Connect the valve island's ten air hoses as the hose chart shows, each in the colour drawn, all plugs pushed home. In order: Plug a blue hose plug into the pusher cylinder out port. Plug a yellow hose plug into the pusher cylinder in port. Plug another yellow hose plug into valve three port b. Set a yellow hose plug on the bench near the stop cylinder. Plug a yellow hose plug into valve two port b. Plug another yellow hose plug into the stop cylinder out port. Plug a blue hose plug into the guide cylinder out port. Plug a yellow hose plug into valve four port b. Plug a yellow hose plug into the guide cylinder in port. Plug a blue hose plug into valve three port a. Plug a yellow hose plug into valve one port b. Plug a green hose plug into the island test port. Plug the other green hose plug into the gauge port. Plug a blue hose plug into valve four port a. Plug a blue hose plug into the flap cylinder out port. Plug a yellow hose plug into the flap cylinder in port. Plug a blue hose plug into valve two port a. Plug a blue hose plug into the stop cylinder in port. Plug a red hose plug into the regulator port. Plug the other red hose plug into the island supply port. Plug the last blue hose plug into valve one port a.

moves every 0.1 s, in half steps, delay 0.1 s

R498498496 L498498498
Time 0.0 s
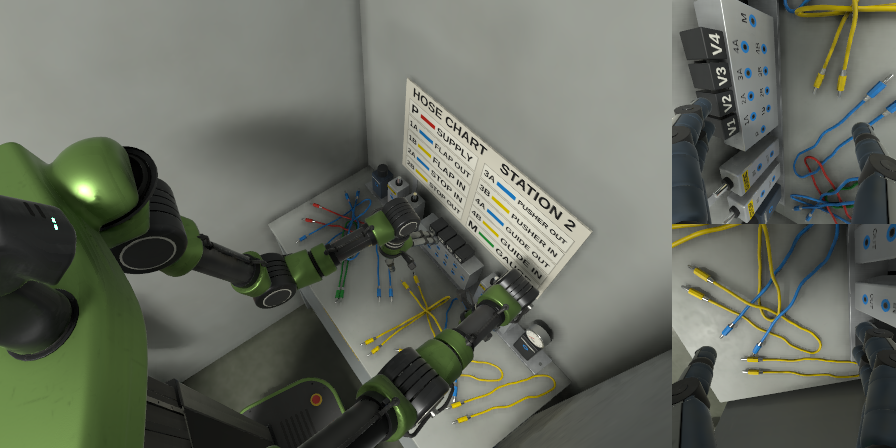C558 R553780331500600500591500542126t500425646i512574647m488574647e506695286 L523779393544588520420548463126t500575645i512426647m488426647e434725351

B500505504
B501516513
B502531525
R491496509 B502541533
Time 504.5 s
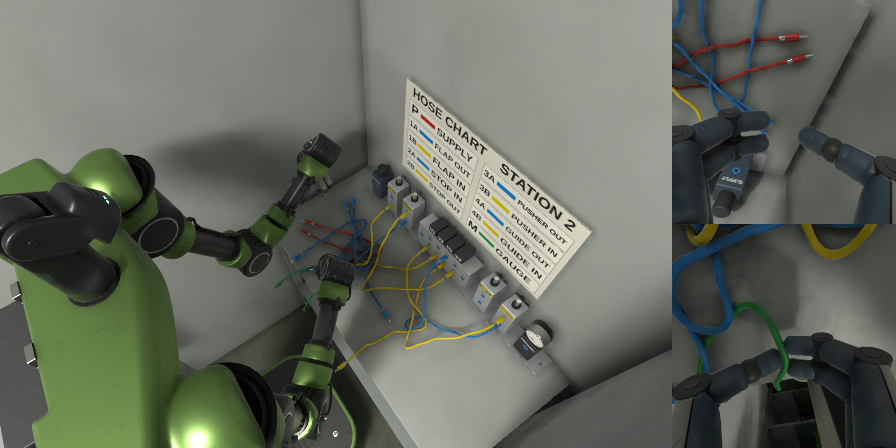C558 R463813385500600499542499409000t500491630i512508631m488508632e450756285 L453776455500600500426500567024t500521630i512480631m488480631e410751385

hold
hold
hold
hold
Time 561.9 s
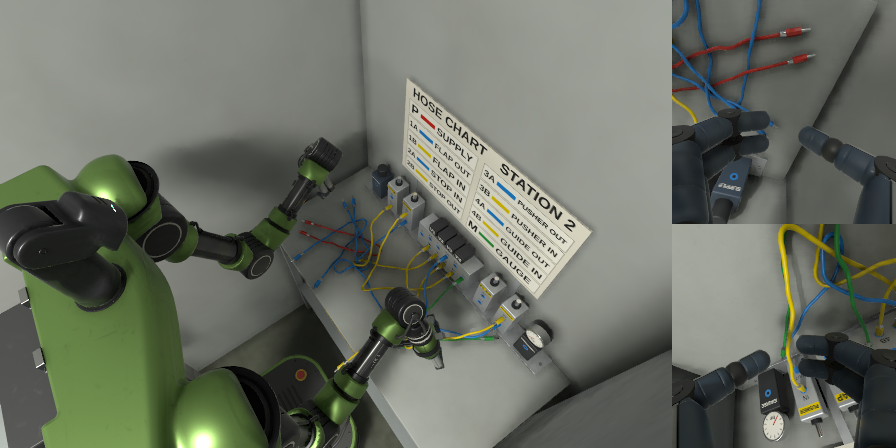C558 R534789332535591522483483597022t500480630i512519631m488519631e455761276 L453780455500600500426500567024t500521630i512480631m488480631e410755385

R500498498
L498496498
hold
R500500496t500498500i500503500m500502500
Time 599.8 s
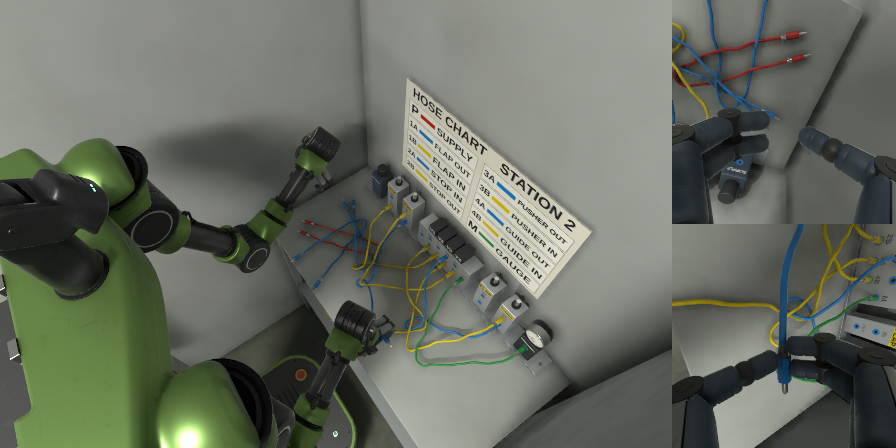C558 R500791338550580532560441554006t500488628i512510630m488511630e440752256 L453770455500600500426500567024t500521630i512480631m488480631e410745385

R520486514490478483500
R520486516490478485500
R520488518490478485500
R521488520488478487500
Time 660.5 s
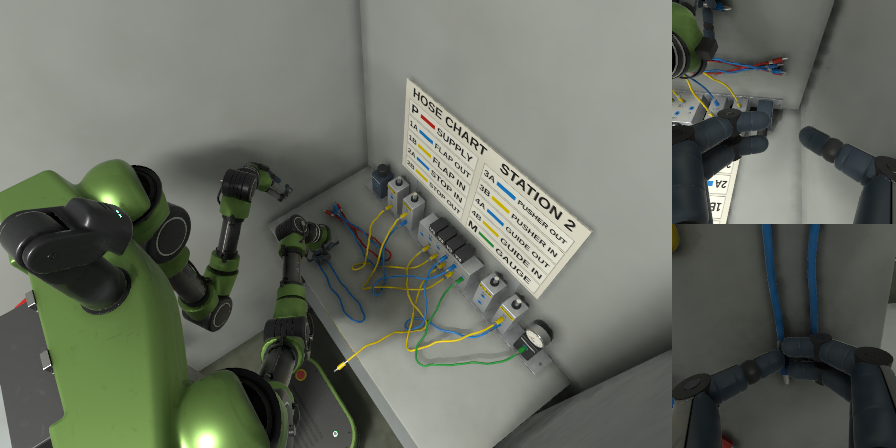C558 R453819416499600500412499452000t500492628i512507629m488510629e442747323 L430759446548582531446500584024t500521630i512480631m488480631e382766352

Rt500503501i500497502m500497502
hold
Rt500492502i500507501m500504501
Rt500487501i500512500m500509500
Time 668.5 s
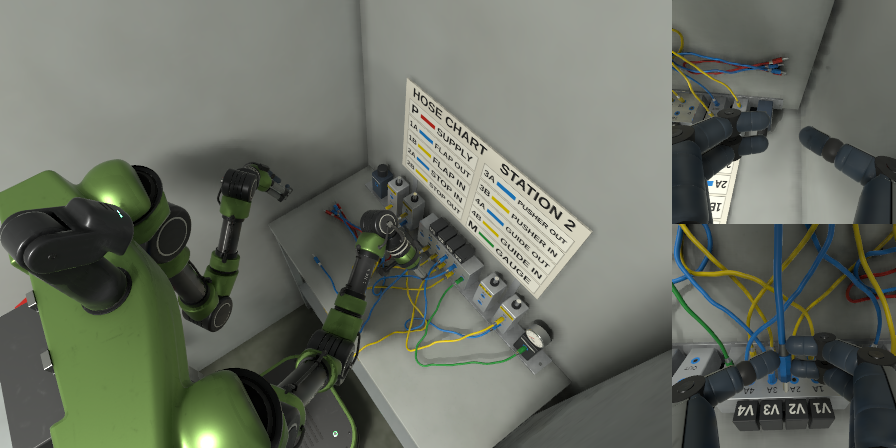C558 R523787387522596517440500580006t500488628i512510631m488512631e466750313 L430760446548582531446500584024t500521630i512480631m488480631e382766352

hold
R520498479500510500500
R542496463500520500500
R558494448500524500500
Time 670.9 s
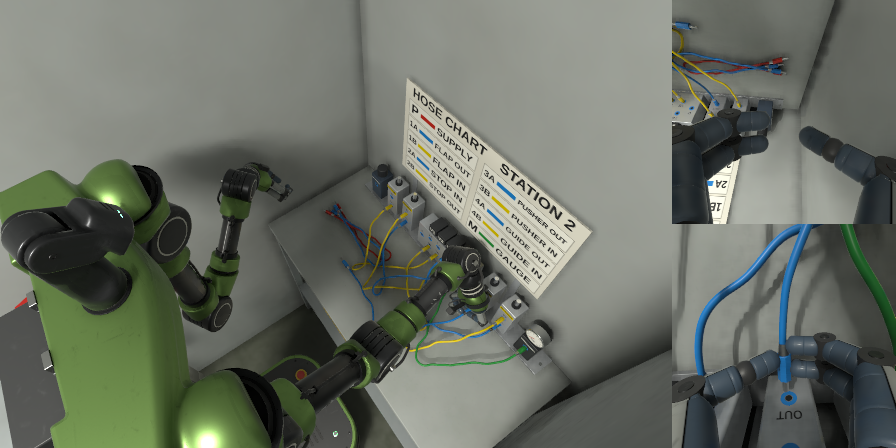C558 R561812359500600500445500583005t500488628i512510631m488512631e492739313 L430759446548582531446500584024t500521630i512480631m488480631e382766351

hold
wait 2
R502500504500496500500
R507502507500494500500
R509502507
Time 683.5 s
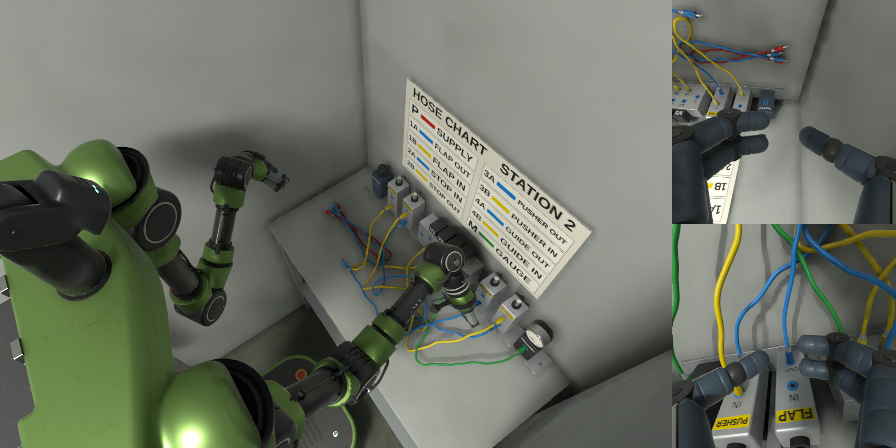C558 R551791354515599508457499590024t500479630i512520631m488520631e479740302 L430747446548582531446500584024t500521630i512480631m488480631e382753351

R435500464518538486500
R437502468521538487500
R439506467523536487500
R440512471523536487500
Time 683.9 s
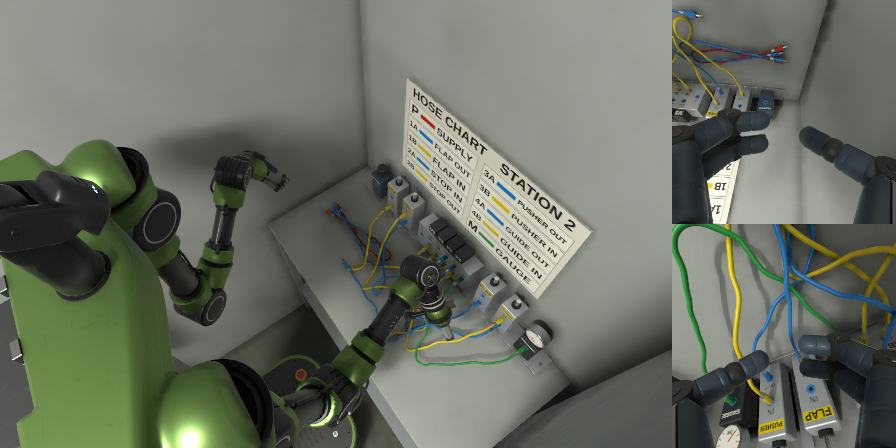C558 R539791348527595515480490597024t500479630i512520631m488520631e467747292 L430747446548582531446500584024t500521630i512480631m488480631e382753351

R442514471525534489500
R444516473525536491500
R444518473525536493500
R442520475526536497500
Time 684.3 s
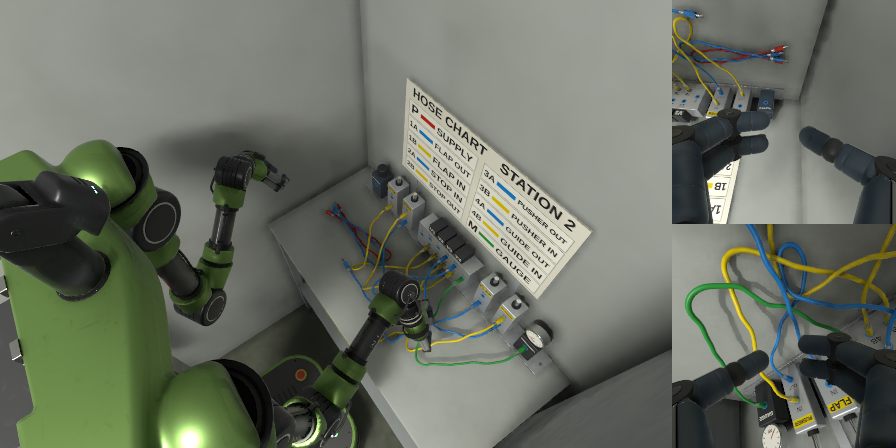C558 R529793343538590522500476597024t500479630i512520631m488520631e457751281 L430747446548582531446500584024t500521630i512480631m488480631e382753351

R442522475526536501500
R443520477527536505500
R445518479525536507500
R447516480523536509500
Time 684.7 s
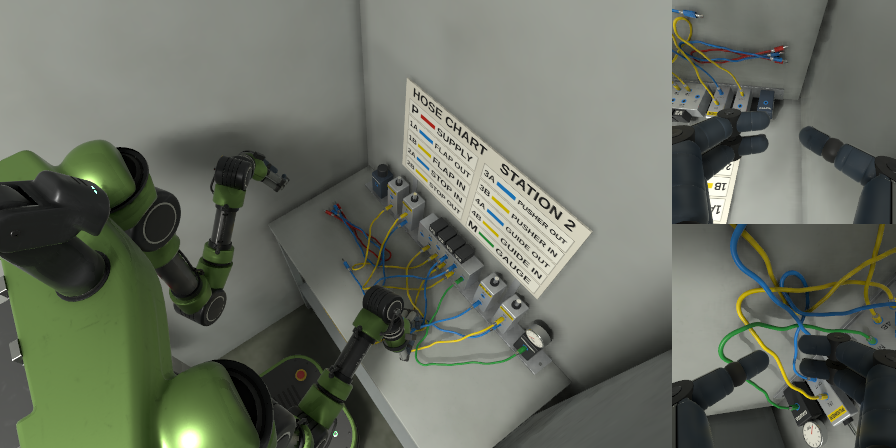C558 R519797339544586527522461589024t500479630i512520631m488520631e450753271 L430747446548582531446500584024t500521630i512480631m488480631e382753351

R451514482522536513500
R455514481522536515500
R460512483522536517500
R460510485520534518500
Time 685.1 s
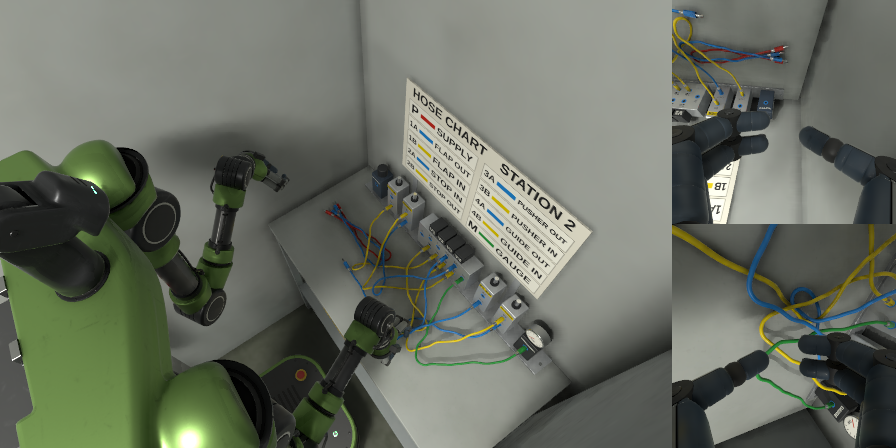C558 R509800336544585529547451573024t500479630i512520631m488520631e444753263 L430747446548582531446500584024t500521630i512480631m488480631e382753352

R462508485519534520500
R464508486515536522500
R466508486515536522500
R468506488513536523500
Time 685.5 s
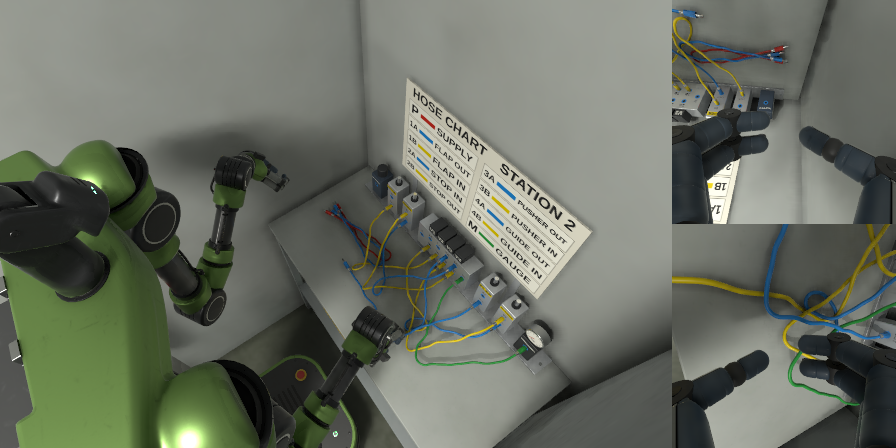C558 R504802334540587529566451557024t500479630i512520631m488520631e441753260 L430747446548582531446500584024t500521630i512480631m488480631e382753352

R470506488513536525500
R470506490509536525500
R471506492509536525500
R471506492507536525500
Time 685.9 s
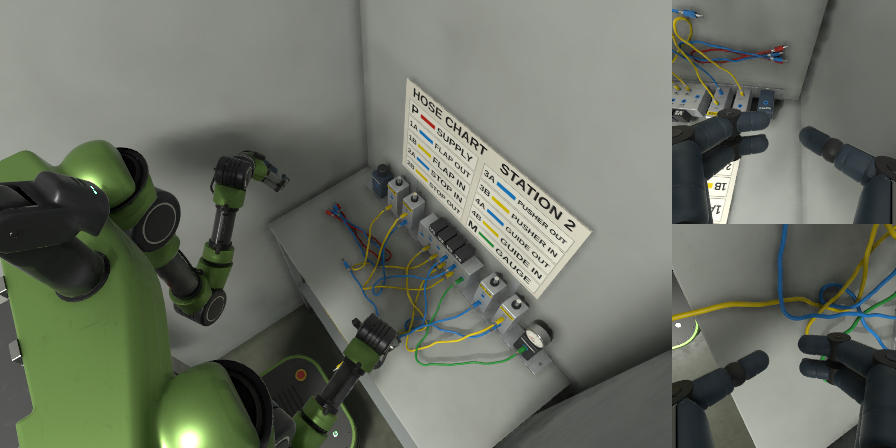C558 R498803332533591527583459537024t500479630i512520631m488520631e439753258 L430747446548582531446500584024t500521630i512480631m488480631e382753352

R473506491505536526500
R473506491501536526500
R473506491499534526500
R475506491499536526500
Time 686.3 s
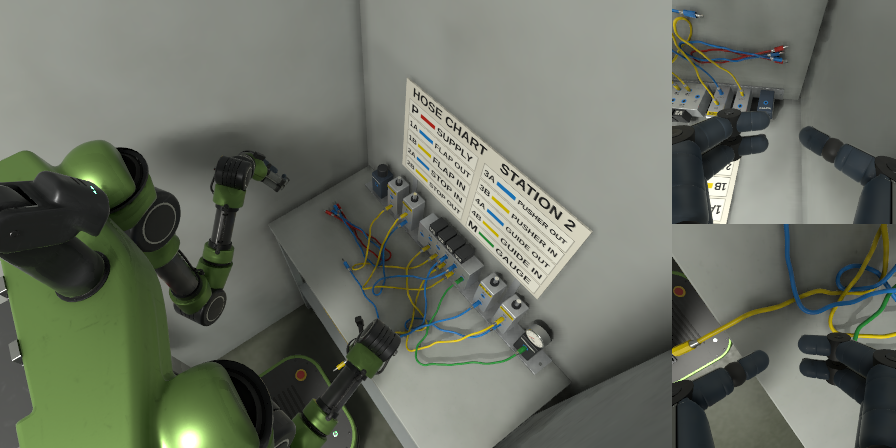C558 R493805331524594522595472515024t500479630i512520631m488520631e438753258 L430747446548582531446500584024t500521630i512480631m488480631e382753352

R474508489497536527500
R474508489495536527500
R473508491495536525500
R473508491495538523500
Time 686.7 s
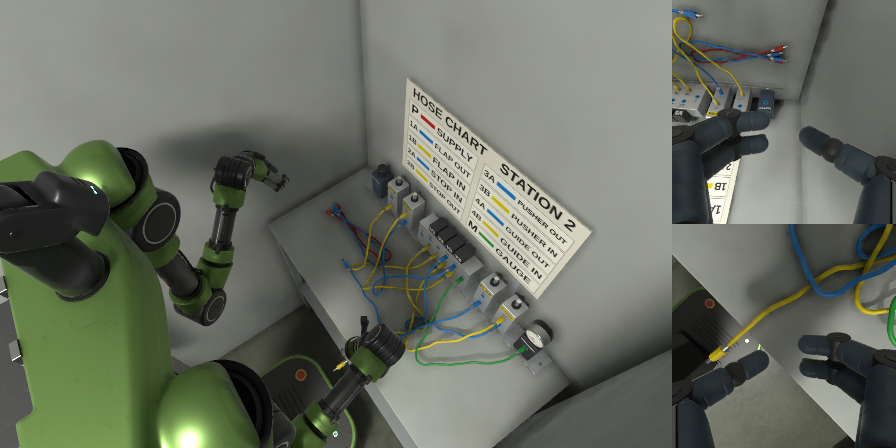C558 R488806329512598516599489493024t500479630i512520631m488520631e438753258 L430747446548582531446500584024t500521630i512480631m488480631e382753352

R471510492494538519500
R468510490498540512500
R465512490501542506500
R462512489504544501500
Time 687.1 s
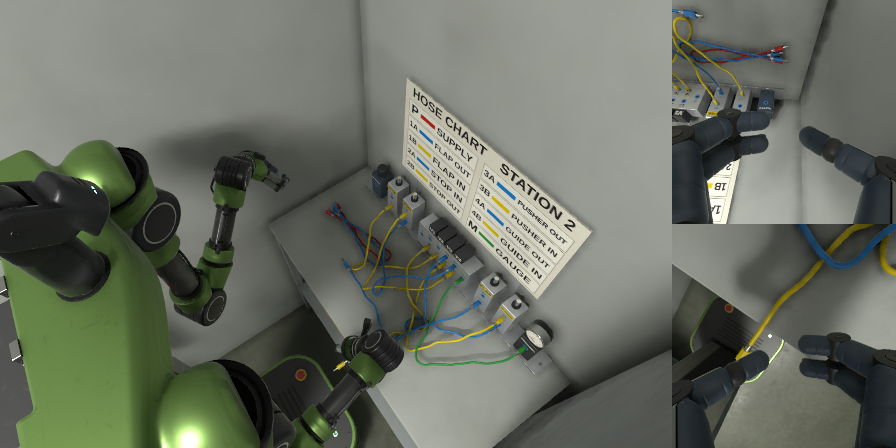C558 R483808328505599511595499469024t500479630i512520631m488520631e436752256 L430747446548582531446500584024t500521630i512480631m488480631e382753352

R462514489506544499500
R465514490508544497500
R467514492506542497500
R477510495504530498500
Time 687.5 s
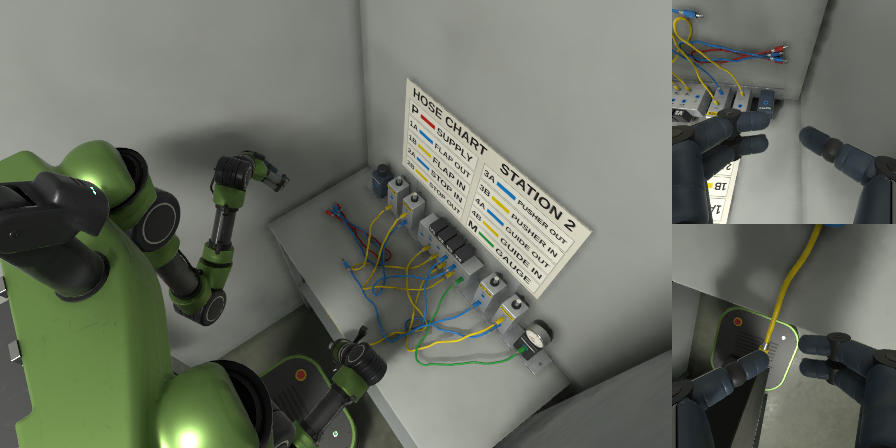C558 R476811326509599512583500444024t500479630i512520631m488520631e429750248 L430747446548582531446500584024t500521630i512480631m488480631e382753352

hold
hold
hold
R500498498
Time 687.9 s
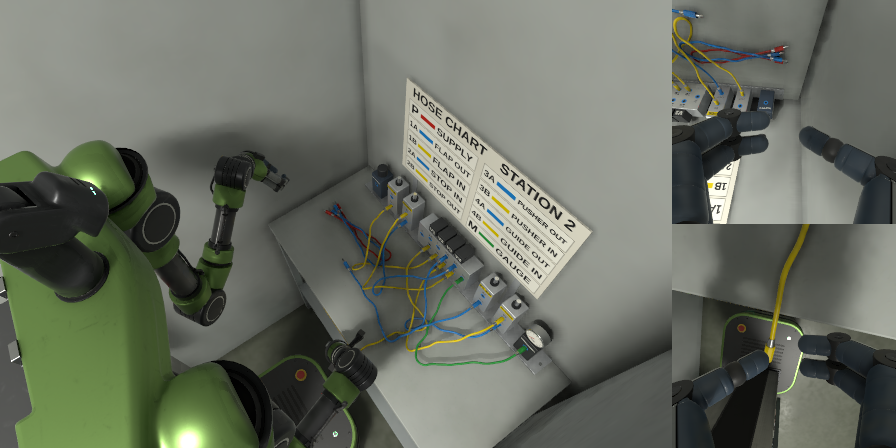C558 R474812326511599512577500436024t500479630i512520631m488520631e426748243 L430747446548582531446500584024t500521630i512480631m488480631e382753352

hold
R492502497502508498500
R481508494504522498500
R473512493503534496500
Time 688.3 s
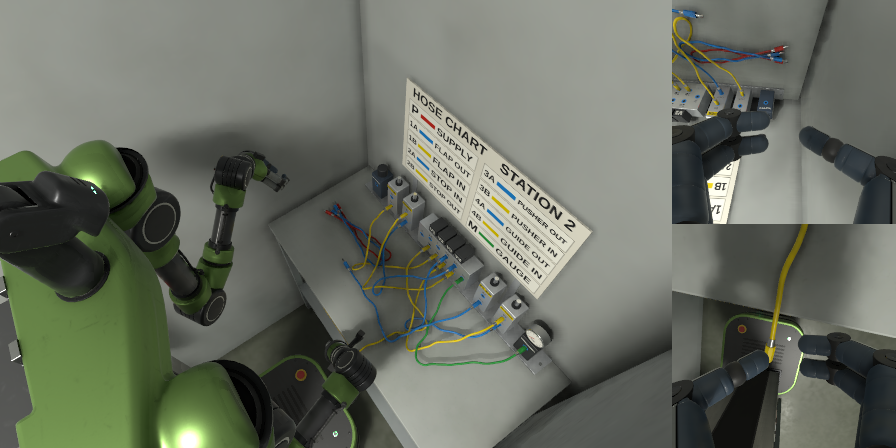C558 R473812326512599513575499434024t500479630i512520631m488520631e426748242 L430747446548582531446500584024t500521630i512480631m488480631e382753352

R473512491503534496500
R477510493504528498500
R483506496504522498500
R490504497
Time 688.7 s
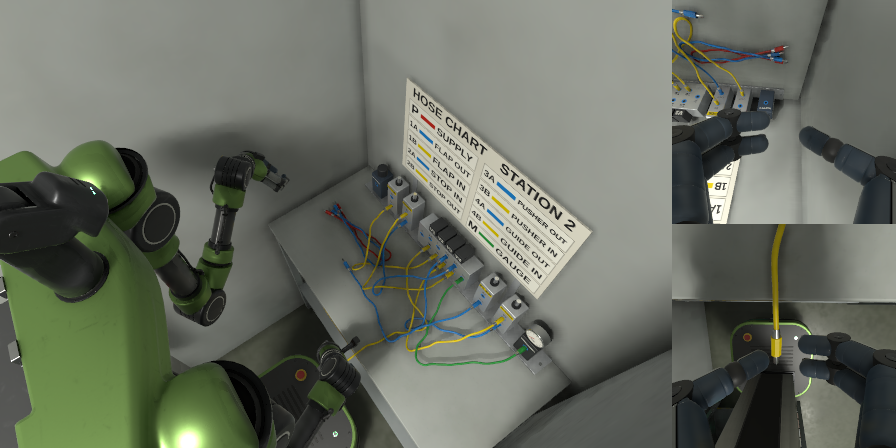C558 R469814325516598511561499421024t500479630i512520631m488520631e424745234 L430747446548582531446500584024t500521630i512480631m488480631e382753352

R494502499502506500500
hold
hold
hold
hold
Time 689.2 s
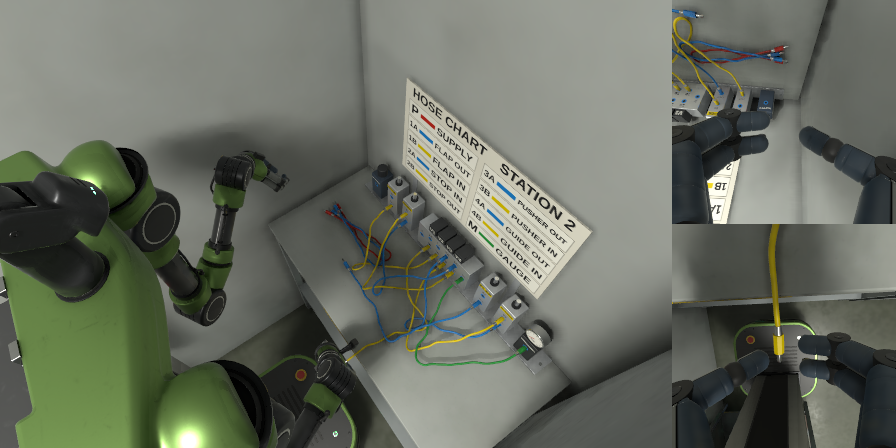C558 R468815325517598512557500418024t500479630i512520631m488520631e425744232 L430747446548582531446500584024t500521630i512480631m488480631e382753352

hold
hold
R500502500
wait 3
R498504500500502498500
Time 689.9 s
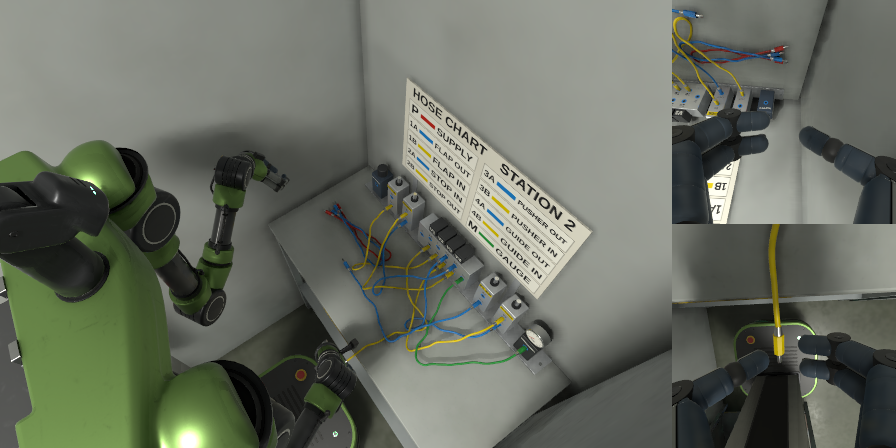C558 R468815325517598512557500418024t500479630i512520631m488520631e425744232 L430747446548582531446500584024t500521630i512480631m488480631e382753352

R498510502501504496500
R499520504501508496500
R501528506503508496500
R503532508503506496500
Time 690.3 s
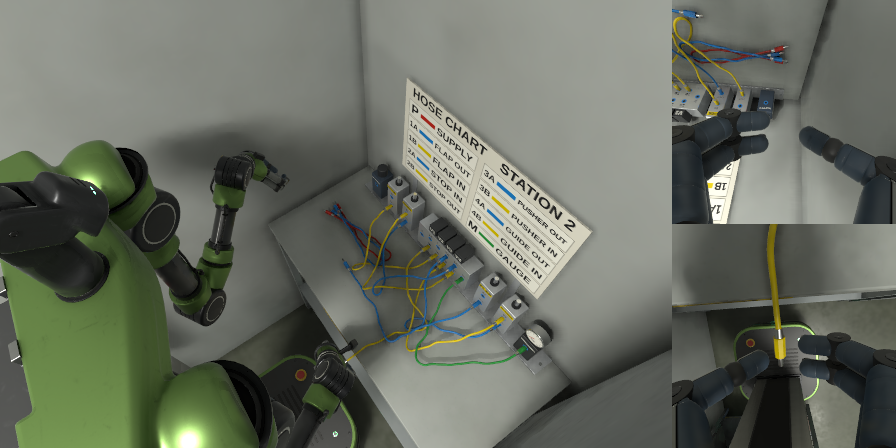C558 R468817326519597512555499416024t500479630i512520631m488520631e426744231 L430747446548582531446500584024t500521630i512480631m488480631e382753352

R505534505502504498500
R505530505
R504524503t500501500i500499500
R504518501t500503498i500498499m500498499
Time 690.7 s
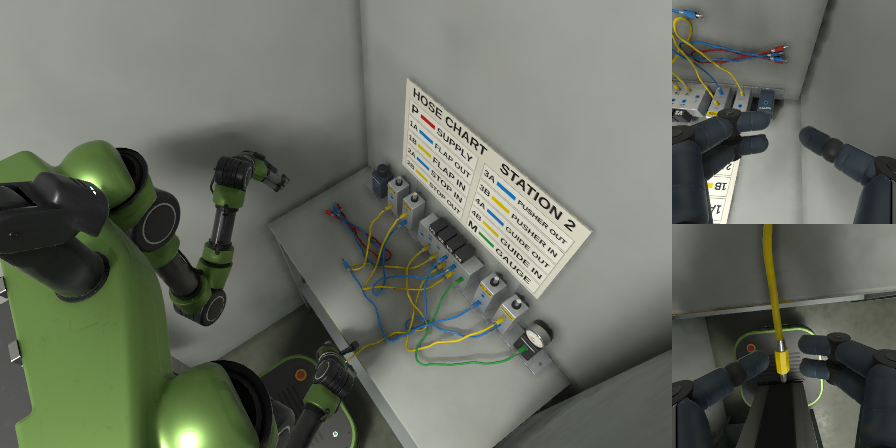C558 R469823327520597512553499415024t500479630i512520631m488520631e427745232 L430747446548582531446500584024t500521630i512480631m488480631e382753352

R502512502t500501500i500499500m500499500
R500508500t500502499i500498499m500498499
Rt500500501i500499500m500499500
hold
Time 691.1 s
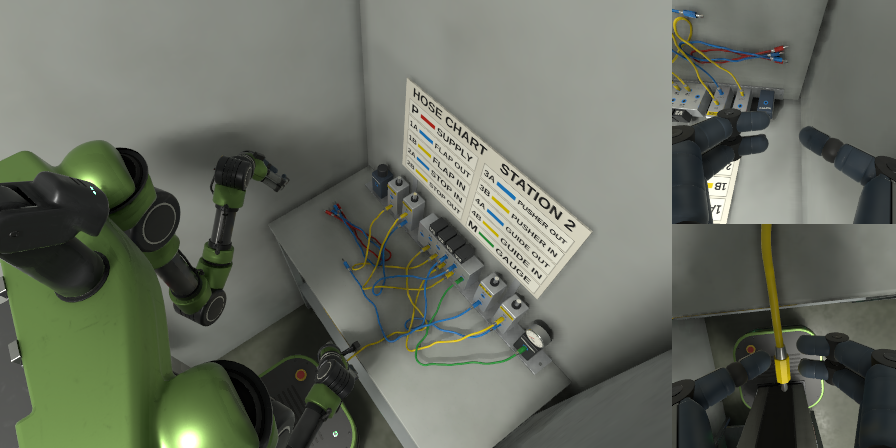C558 R470826327520597512553500415021t500481629i512518630m488519630e428746233 L430747446548582531446500584024t500521630i512480631m488480631e382753352

Rm500500501
hold
Ri500501500
R500498500
R500498502t500504500i500496500m500496500
Rt500505500m500495500
Rt500505500i500495500m500495500
Rt500505500i500495500m500495500
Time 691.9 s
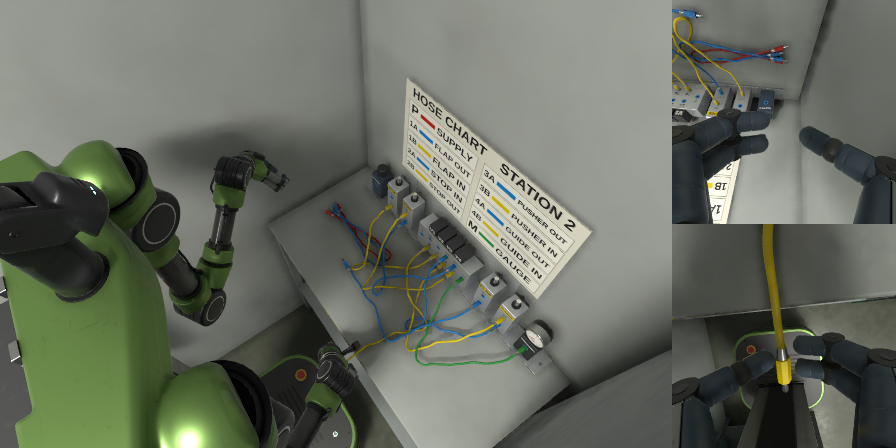C558 R470826327521597512553500415014t500484630i512515630m488515631e428746234 L430747446548582531446500584024t500521630i512480631m488480631e382753352

Rt500505500i500495500m500495500
Rt500500499m500499500
Rt500501499i500500501m500499499
Rt500508495i500496497m500494496
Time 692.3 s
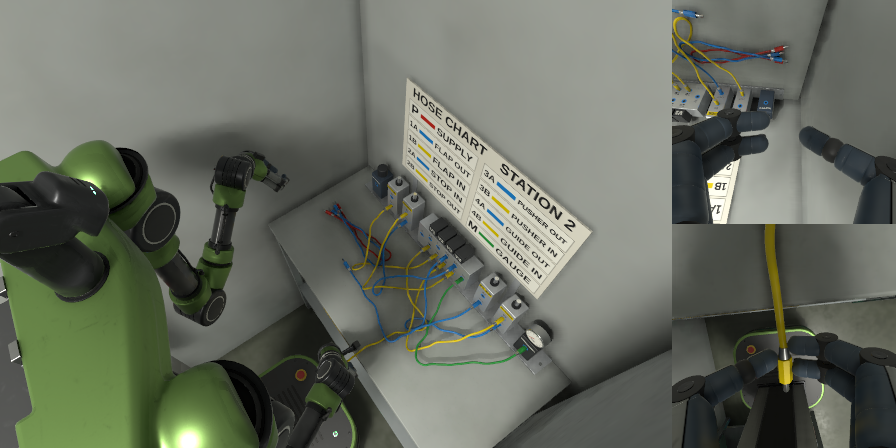C558 R470826327521597512553500415009t500486630i512511631m488513631e428746234 L430747446548582531446500584024t500521630i512480631m488480631e382753352

Rt500514492i500491495m500489494
Rt500518488i500488492m500486492
Rt500516489i500488493
hold
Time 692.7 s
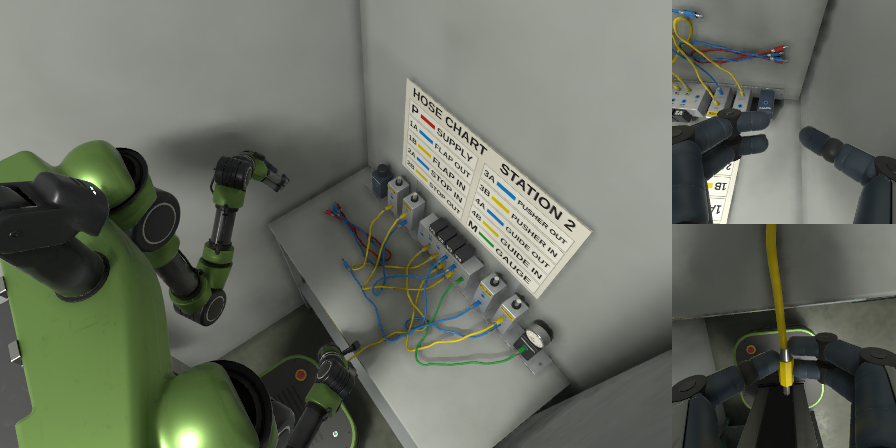C558 R470826327520597512553500415005t500489628i512511630m488512630e428746234 L430747446548582531446500584024t500521630i512480631m488480631e382753352

R500496498
R500488498498500502500
R502474498495496507500
R505454493490492515500
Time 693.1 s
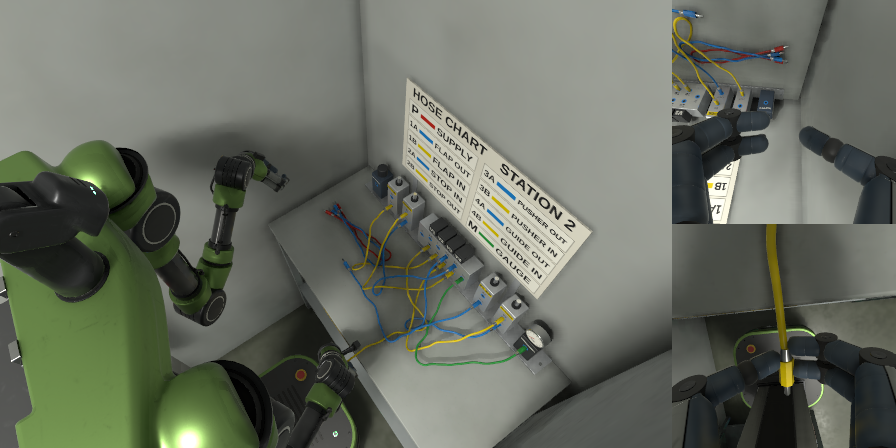C558 R470824327520597512553499415005t500489628i512511630m488512630e428746234 L430747446548582531446500584024t500521630i512480631m488480631e382753352

R513440488486486520500
R522436479483480522500
R531442474482476520500
R542456465486472516500
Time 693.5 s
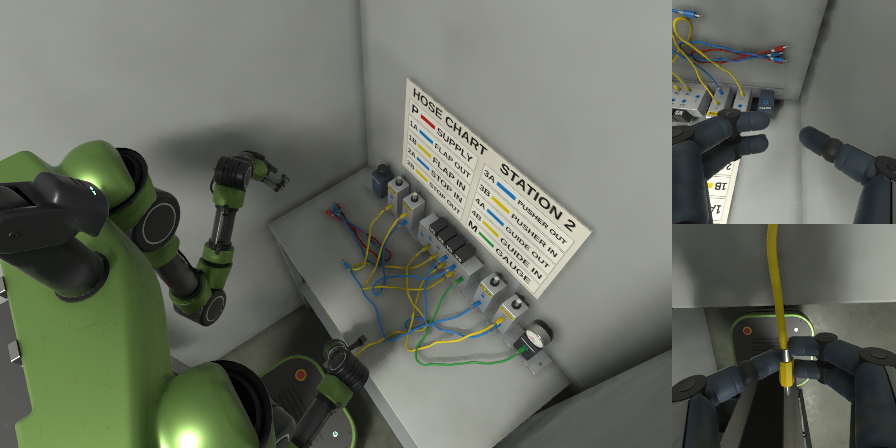C558 R472814325507600505561499421005t500490628i512511630m488512630e426747239 L430747446548582531446500584024t500521630i512480631m488480631e382753352

R549468458489470507500
R553474457492470499500
R555476459495468491500
R554474463496468484500
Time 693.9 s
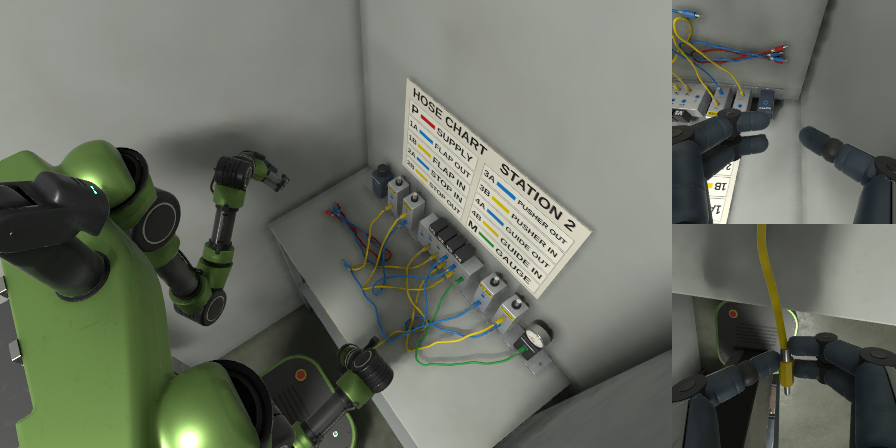C558 R482808317504600500576497435005t500490628i512511630m488512630e427750250 L430747446548582531446500584024t500521630i512480631m488480631e382753352

R551470469498466480500
R546468478497466478500
R540466485497466476500
R539464491495468476500
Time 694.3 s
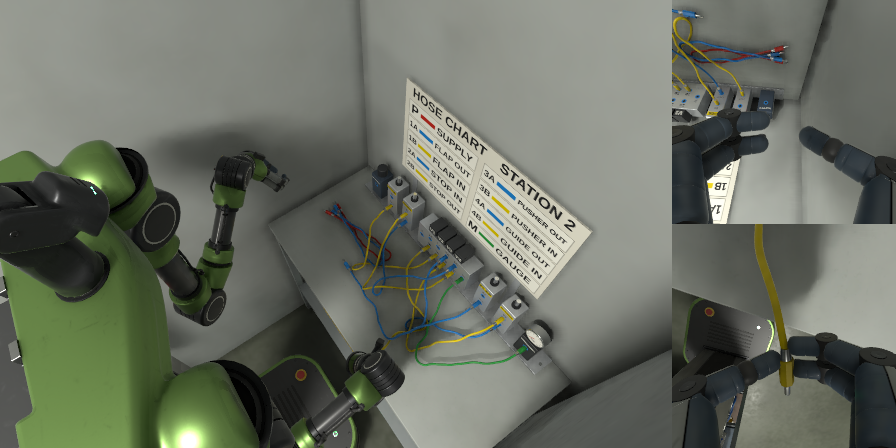C558 R490803312515599501586487450005t500490628i512511630m488512630e427750252 L430747446548582531446500584024t500521630i512480631m488480631e382753352

R539462493495470474500
R538462497495472472500
R536462499494472470500
R534464502492472471500
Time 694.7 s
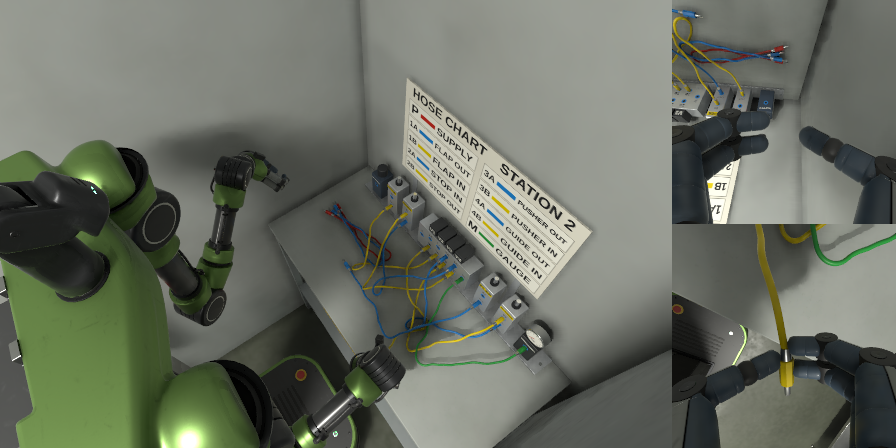C558 R498796311533594502590469470005t500490628i512511630m488512630e429751253 L430747446548582531446500584024t500521630i512480631m488480631e382753352

R535466504492472471500
R535470506490472471500
R535472508491472473500
R533474510491472473500
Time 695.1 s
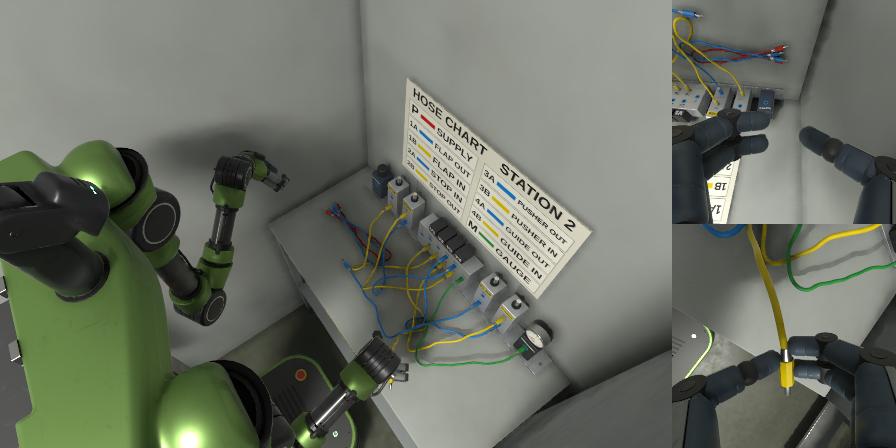C558 R505790312547588504588454486005t500490628i512511630m488512630e430751253 L430747446548582531446500584024t500521630i512480631m488480631e382753352

R533476510489472475500
R532478512487472475500
R532478514487470477500
R532476516485470478500
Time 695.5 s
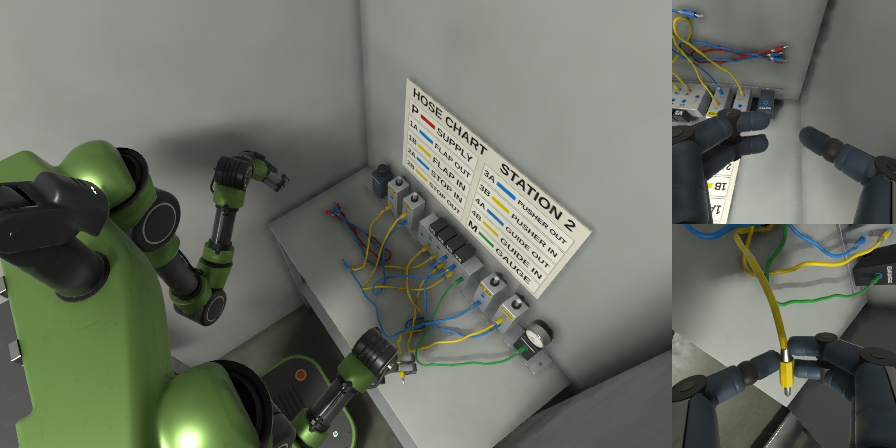C558 R511786315559581507580441505005t500490628i512511630m488512630e432751253 L430747446548582531446500584024t500521630i512480631m488480631e382753352

R532476516485470478500
R532478516483470480500
R530480514484472482500
R521486509486480488500
